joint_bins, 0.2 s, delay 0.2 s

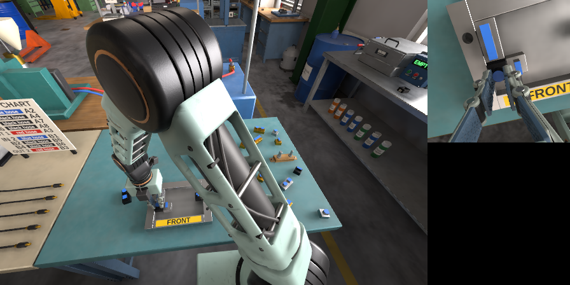R joints -51 31 -1 118 0 32 48, 301 323 70, 0 -1 -100, 4 -100 1, 17. Torso joints 415. Base. Camera 0 128 702, 69 -6 -72, -8 -100 0

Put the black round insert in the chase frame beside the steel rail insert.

128 130 128 127 128 127 128 14 128 128 128 128
